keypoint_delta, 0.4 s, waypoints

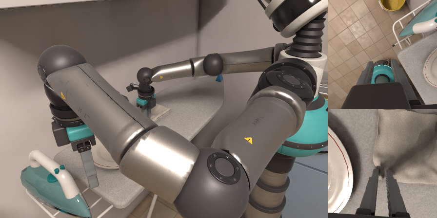R -91 535 816, -6 99 8, 58 -4 81, 14. L -159 336 323, -1 100 0, -47 0 88, 36. Camera 1435, -1 50 87, 100 3 0

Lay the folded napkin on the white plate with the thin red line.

R505461486439482534440484534 L500500500
